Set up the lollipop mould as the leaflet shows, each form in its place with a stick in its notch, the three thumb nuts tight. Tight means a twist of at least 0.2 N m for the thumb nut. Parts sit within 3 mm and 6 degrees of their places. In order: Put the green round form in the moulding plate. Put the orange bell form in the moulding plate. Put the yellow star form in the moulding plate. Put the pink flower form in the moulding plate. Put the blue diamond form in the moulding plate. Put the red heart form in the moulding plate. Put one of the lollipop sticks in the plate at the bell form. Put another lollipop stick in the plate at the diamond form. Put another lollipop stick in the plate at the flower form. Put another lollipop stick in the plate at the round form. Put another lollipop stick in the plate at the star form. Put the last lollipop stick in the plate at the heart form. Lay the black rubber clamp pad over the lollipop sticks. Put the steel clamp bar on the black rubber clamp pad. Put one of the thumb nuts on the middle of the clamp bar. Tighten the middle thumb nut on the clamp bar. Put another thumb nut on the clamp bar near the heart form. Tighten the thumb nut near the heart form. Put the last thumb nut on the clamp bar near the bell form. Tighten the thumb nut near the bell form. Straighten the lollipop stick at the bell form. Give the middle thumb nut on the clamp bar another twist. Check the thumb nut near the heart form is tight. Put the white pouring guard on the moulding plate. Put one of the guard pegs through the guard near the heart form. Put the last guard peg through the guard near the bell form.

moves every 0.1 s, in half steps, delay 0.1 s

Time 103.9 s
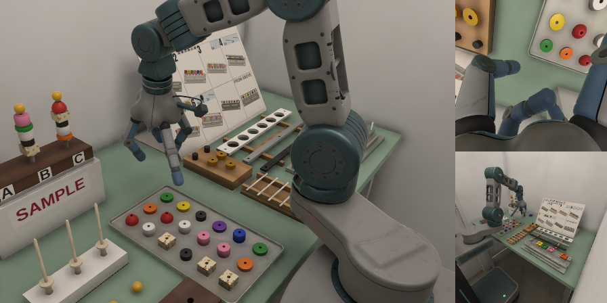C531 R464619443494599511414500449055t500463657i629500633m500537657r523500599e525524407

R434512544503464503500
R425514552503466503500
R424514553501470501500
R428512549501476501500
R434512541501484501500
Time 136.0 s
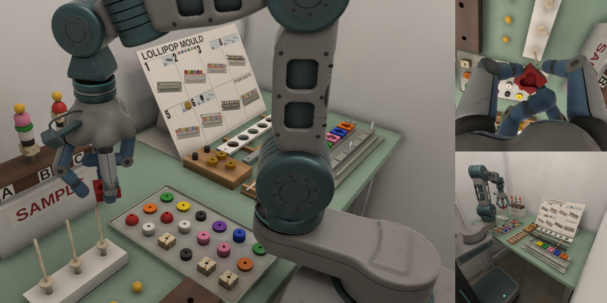C531 R456601388498600500464499593035t500470657i538500658m500524659r523500599e525519377

R562506544500538497500
R557508545499538499500
R553510546500538500500
R550510546501538499500
R552510545501538499500
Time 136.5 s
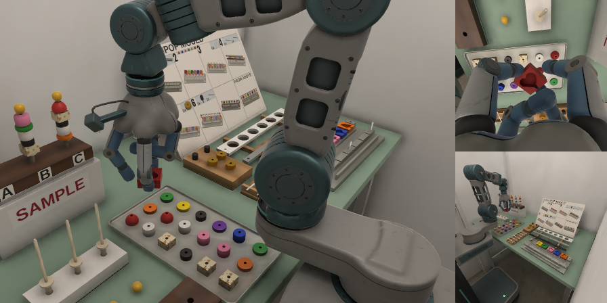C531 R473604401499600500503500600035t500470657i538500658m500524659r523500599e539519377

R553510544500540500500
R553512544500540500500e530504503
R553512546500538497500
R552512548500538497500
R552512545500538500500
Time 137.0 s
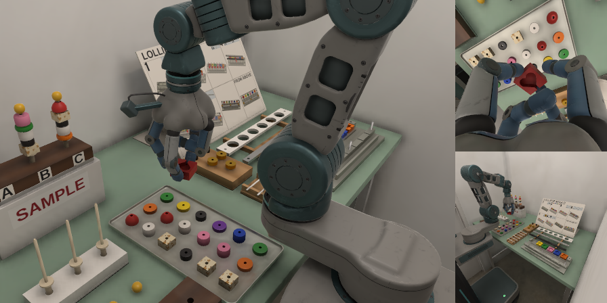C531 R486607412500600500535500594035t500470657i538500658m500524659r523500599e545520378

R550510543501538501500
R550510543501538499500
R550510543501540499500
R552510545500540500500
R555510545500538500500
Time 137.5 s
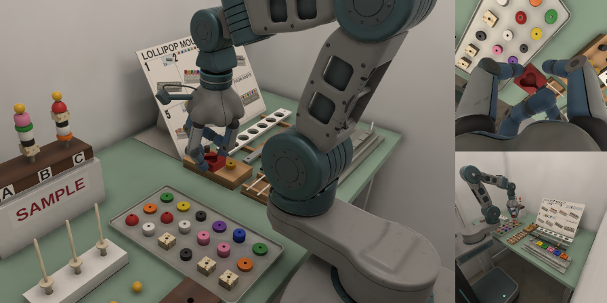C531 R501610425500600501569500572035t500470657i538500658m500524659r523500599e549521376

R555510545501538499500
R552510545501538499500
R550510546500538500500
R550510546500538500500
R552510545501538499500
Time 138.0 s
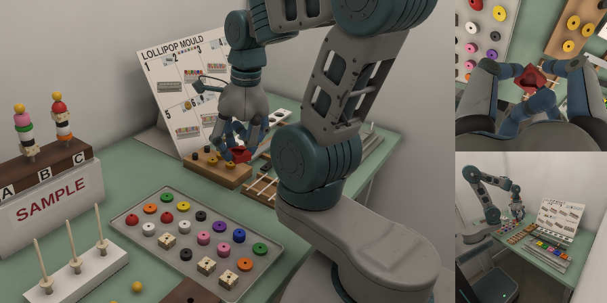C531 R515613438500600500590500543035t500470657i538500658m500524659r523500599e548520380

R550510543501540499500
R550512543501540499500
R550514543500538500500
R552514542500538500500
R553514541501538499500
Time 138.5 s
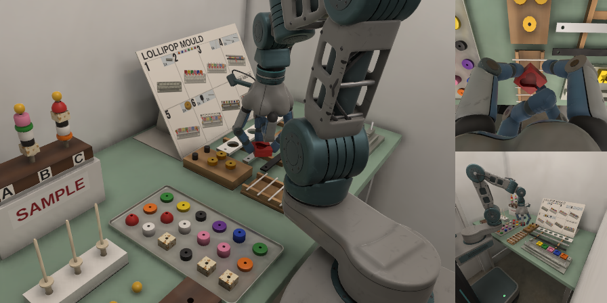C531 R528616448500600500599500512035t500470657i538500658m500524659r523500599e547519386

R553514541501538499500
R552516539501538499500
R552516542501538499500
R550516541500538500500
R551516538500538500500
